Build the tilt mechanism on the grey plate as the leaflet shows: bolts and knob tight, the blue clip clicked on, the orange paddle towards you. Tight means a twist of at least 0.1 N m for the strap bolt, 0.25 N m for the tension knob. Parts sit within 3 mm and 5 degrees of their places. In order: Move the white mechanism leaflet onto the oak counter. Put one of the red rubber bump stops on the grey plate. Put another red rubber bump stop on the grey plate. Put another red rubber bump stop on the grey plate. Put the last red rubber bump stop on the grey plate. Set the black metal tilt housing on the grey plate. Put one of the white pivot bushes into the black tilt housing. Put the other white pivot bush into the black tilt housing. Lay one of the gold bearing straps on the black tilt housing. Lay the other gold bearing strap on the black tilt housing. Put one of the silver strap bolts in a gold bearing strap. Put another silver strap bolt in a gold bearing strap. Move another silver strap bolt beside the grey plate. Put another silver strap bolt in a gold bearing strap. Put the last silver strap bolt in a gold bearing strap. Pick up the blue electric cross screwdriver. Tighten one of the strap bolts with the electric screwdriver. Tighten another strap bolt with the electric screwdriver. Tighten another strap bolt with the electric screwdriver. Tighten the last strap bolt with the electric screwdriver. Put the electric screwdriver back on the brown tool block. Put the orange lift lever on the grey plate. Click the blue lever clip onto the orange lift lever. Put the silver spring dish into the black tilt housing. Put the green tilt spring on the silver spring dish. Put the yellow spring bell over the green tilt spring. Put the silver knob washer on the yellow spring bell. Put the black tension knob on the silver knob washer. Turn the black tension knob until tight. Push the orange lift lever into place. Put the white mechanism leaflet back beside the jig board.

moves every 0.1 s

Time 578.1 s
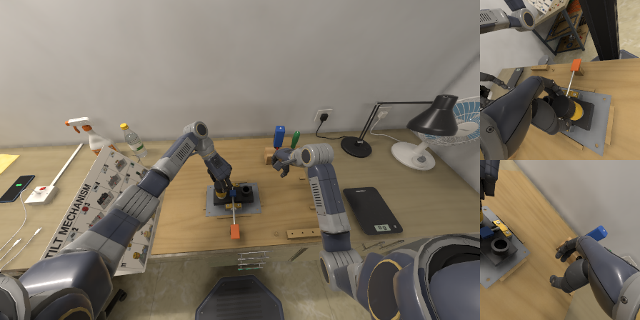C550 R542643357500600500465500594038t515521624i524573625m506573625r490541566l479539560e567630268 L480653346500600500420500560053t515487624i524419625m506419626r490458557l478460553e434604297 E496550

L500499498500450500500t500503500i500497500m501496499r500502507l501502506
L500499498500451500500m501500500r500501504
L500499499500451500500i500501500l500500503
L500500499500450500500r500500502l500500502
L501500499500450500500
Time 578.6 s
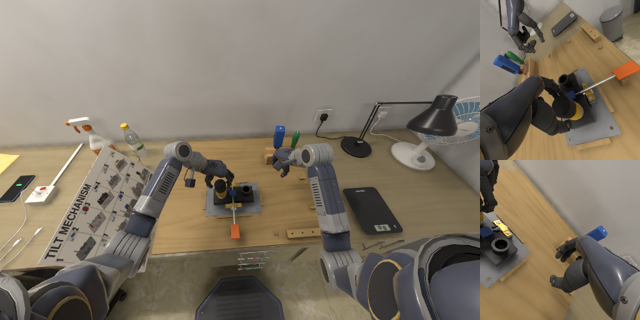C550 R542643357500600500465500594038t515521624i524573625m506573625r490541566l479539560e567630268 L480653346500600500404500471056t515489624i524418625m507418625r490459563l478461558e429622275 E496550

L501499499500451500500r500500502
L500499498501451500500r500500502l501500501
L500500498501450501500
L501500499500450501500l500500501
L501500499500451500500r500501501
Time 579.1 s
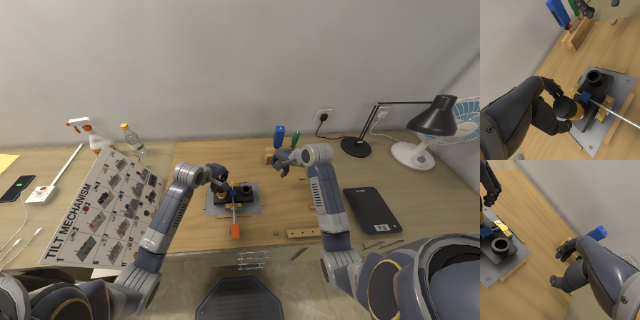C550 R542643358500600500465500594038t515521624i524573625m506573625r490541566l479539560e567630268 L480653346501600500467500405056t515489624i524418625m507418625r490459565l479461559e438631258 E496550

L501500499500451500500e509499504
L501500499500451501500
L501500499500450501500
L501500499500450501500
L501499499499454501500
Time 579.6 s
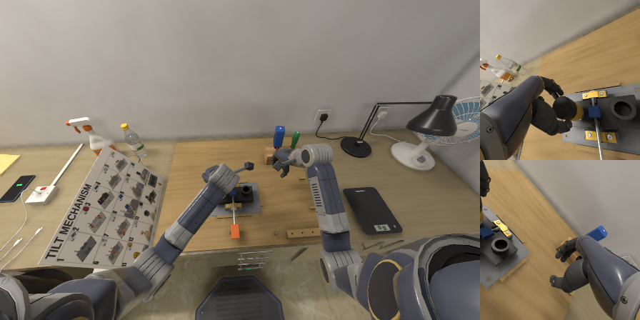C550 R542643358500600500465500594038t515521624i524573625m506573625r490541566l479539560e567630268 L480653346501600501556500417056t515489624i524418625m507418625r490460566l478461560e444629266 E496550

L501499499499471501500
hold
L499500499500498501500
L499499499
hold
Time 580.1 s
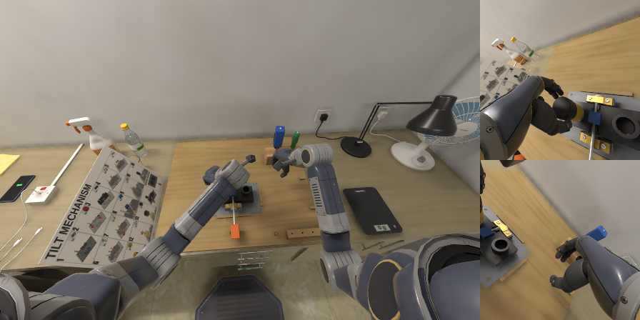C550 R542643358500600500465500594038t515521624i524573625m506573625r490541566l479539560e567630268 L480653346500600501570501428056t515489624i524418625m507418625r490460566l478461560e448627271 E496550

Lt500496500i500504500m500504500
Lt500495500i500505500m500505500
Lt500495500i500505500m500505500
Lt500496500i500505500m500505500
Lt500496500i500505500m500505500
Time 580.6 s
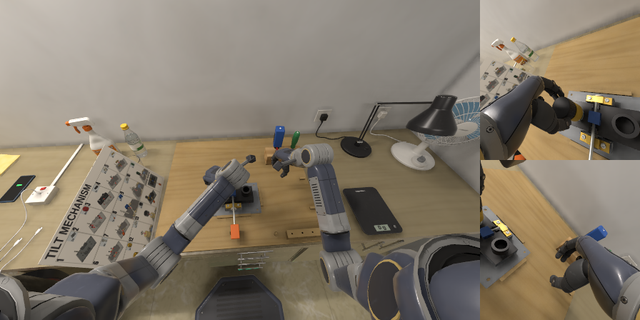C550 R542643358500600500465500594038t515521624i524573625m506573625r490541566l479539560e567630268 L480653346500600501570501428044t515484624i524425625m507425625r490460566l478461560e448627272 E496550

Lt500501500i500505500m500505500
L500500499500504500500i500505500m499500500
L500500499499523500500t500495500i500501500m500503499
L500500498499542500500t501483498i499506499m500507498r500499498l501500498
L499500497500551500500t502474494i498512497m500513496r500500497
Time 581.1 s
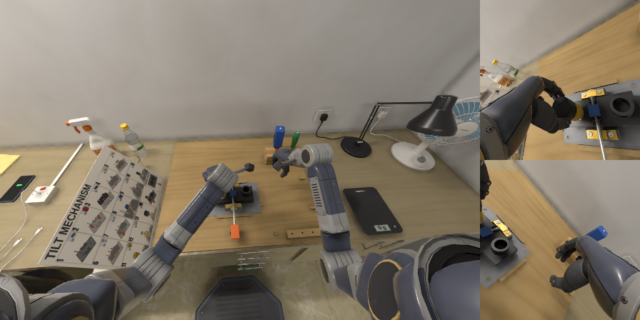C550 R542643357500600500465500594038t515521624i524573625m506573625r490541566l479539560e567630268 L480653346499600499534500406040t516481625i524427626m507426625r490460565l479461559e444629265 E496550

L499500498500554499500t502472492i498515496m499514495r500500497l501500497
L499500498500554499500t501472492i499517496m499516495r500500497e485503484
L499499499501553499500t500473493r500500497l501500497
L499499499500553500500r500500497
L499499498500554500500i498517496r500500497l500500498
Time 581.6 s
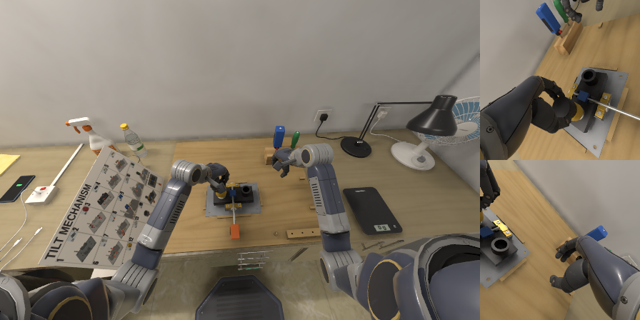C550 R542643358500600500465500594038t515521624i524573625m506573625r490541566l479539560e567630268 L480653346499600500439500421038t517481624i524427625m506427625r491460560l480461555e436630259 E496550

L499500498500554499500t500472492r500500497l500500498
L498500499499554499500
L498500499499554500500r499499498l500499498
L498500499499554500500
L498499499499554500500
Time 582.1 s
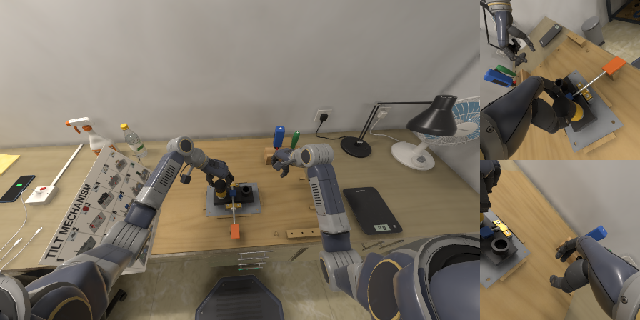C550 R542643358500600500465500594038t515521624i524573625m506573625r490541566l479539560e567630268 L481653346500600500400500510038t516480624i523427625m506427625r490459557l479460552e428619280 E496550

L498499499500554500500t500472492r500499499l500499499
L498499499500554500500
L498499499499554501500
L498499500499553501500t500473492r500498499l500499499
L498499500500550501500
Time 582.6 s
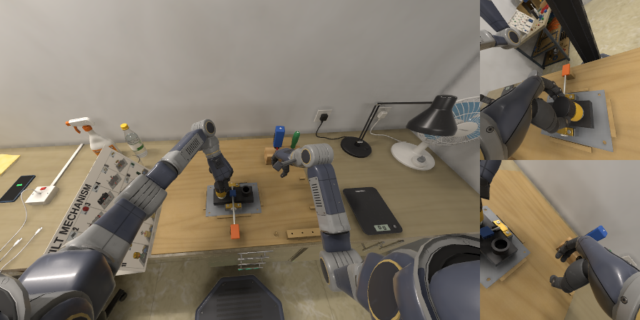C550 R542643357500600500465500594038t515521624i524573625m506573625r490541566l479539560e567630268 L480653346501600500454501589038t515480624i523427625m506427625r490458556l478458551e439599302 E496550

L498499500500531501500
L498498500500511501500
hold
hold
L499499499500500500500
hold
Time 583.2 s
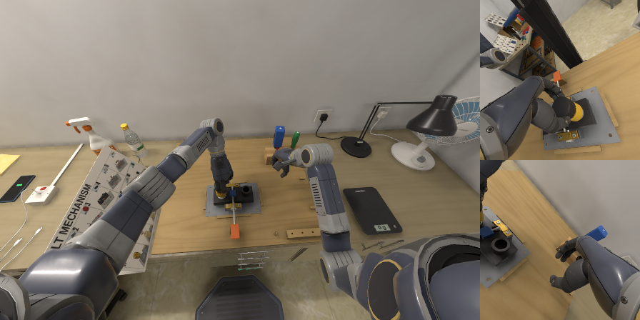C550 R542643357500600500465500594038t515521624i524573625m506573625r490541566l479539560e567630268 L480653346501600499472501596038t515480624i523427625m506427625r490457556l478458551e445594305 E496550

hold
hold
L499499499500500500500
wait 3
L499499499501498501500t500480496i499512498m500511497
L499500500501495501500t500494499i500503499m500503499
L499500500500486501500t500501500i500499500m500499500
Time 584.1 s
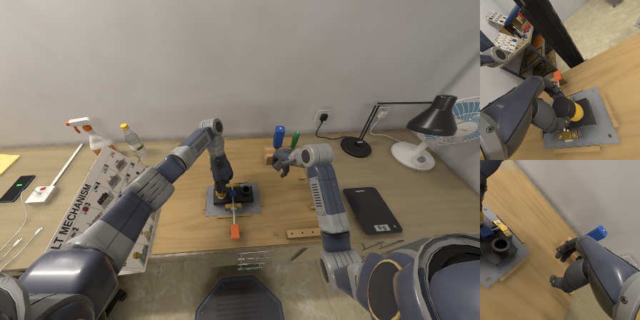C550 R542643357500600500465500594038t515521624i524573625m506573625r490541566l479539560e567630268 L480653346501600500469501595039t514481624i524427626m506426625r490457556l478458551e444595305 E496550

L499500500500475501500t501502500i500498500m500498500
L499500500500463501500t501503500i500497500m500498500
L499500499500455500500t501505500i500496500m500497500
L499499498501451500500t500507500i500493500m500494500r500501502l500501501
L499499498501450500500t500505500i500495500r500502506l501502505e478534462
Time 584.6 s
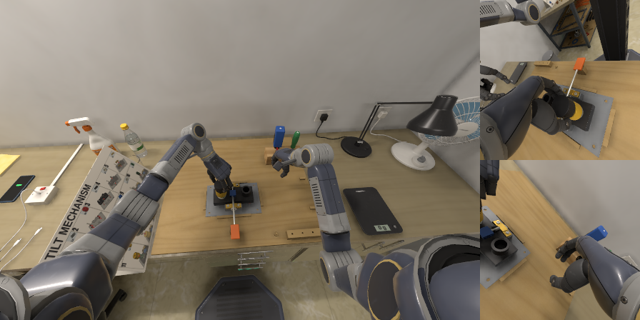C550 R542643357500600500465500594038t515521624i524573625m506573625r490541566l479539560e567630267 L480654346500600500415500552051t515486624i524421626m506421626r490457556l478458551e432609293 E496550

L500499498500451499500r500502505l500502504
L501499498500451499500r500503504l501502506
L501499499500451500500r500502503
L500499499500451500500r500501503l501500504
L500500499500451500500t500499500l500500502
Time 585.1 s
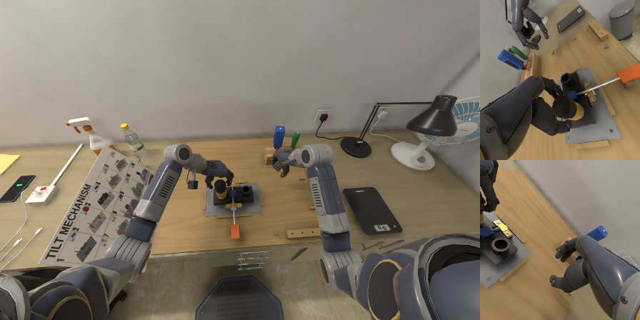C550 R542643357500600500465500594038t515521624i524573625m506573625r490541566l479539560e567630268 L480653346500600500407500463056t515489624i524418626m506418626r490461563l479461558e430625270 E496550

L501500498500451500500
L501500498500451500500r500499501
L501500499500451501500r500499501
L501500499500451501500r500499501
L501500499500451501500r500500501
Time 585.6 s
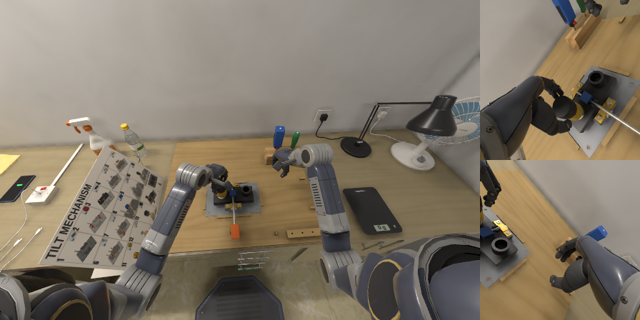C550 R542643358500600500465500594038t515521624i524573625m506573625r490541566l479539560e567630268 L480653346501600500474500403055t515488624i524418626m506418626r490460565l479461559e439632257 E496550

L501500499500451501500
L501500499500450501500
L500500499500450501500e513490534
L500499499500454501500
L501499499500471501500
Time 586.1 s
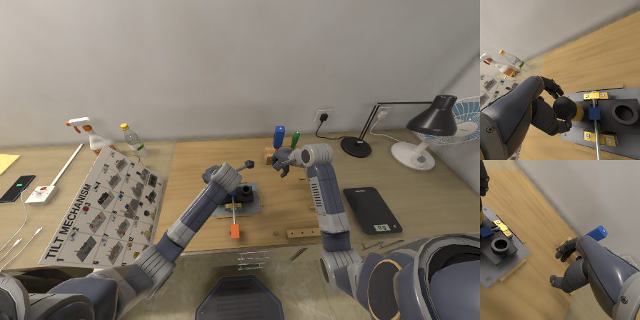C550 R542643358500600500465500594038t515521624i524573625m506573625r490541566l479539560e567630268 L480653346501600501561500420055t515488624i524418626m506418626r490460566l479461559e446628268 E496550

L501499499
hold
hold
Lt500496500i500504500m500505500
L500500499t500495500i500505500
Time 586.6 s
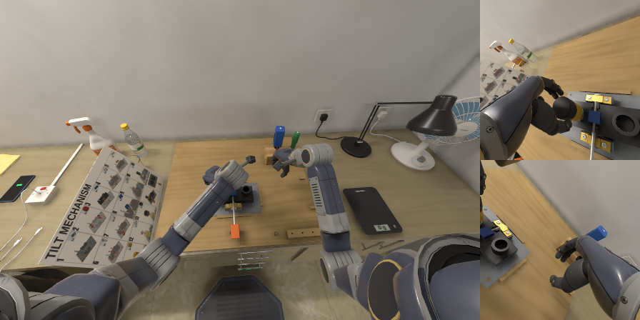C550 R542643358500600500465500594038t515521624i524573625m506573625r490541566l479539560e567630268 L480653346500600501568500426054t515488624i524419626m506419626r490460566l479461559e448627271 E496550

Lt500495500i500505500m500505500
Lt500496500i500505500m500506500
Lt500501500i500505500m500505500
Li500506500m500506500
Li500506500m500501500
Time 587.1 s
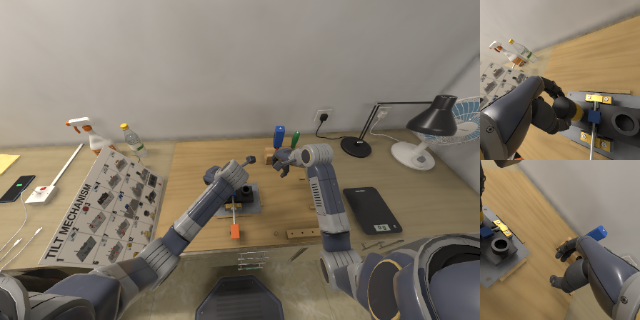C550 R542643358500600500465500594038t515521624i524573625m506573625r490541566l479539560e567630268 L480653346500600500567500426043t515485624i524427626m506426626r490460566l479461559e448627271 E496550

Lt500495500i499503500m500503499
Lt501483498i499507498m500507497r500499498l500499498
Lt502473495i498512497m500512496r500500497l501500497
L500499498500503500500t503471493i498514496m499513495l501499497
L499500499500522500500t503474494m499514496r500500497l501499498
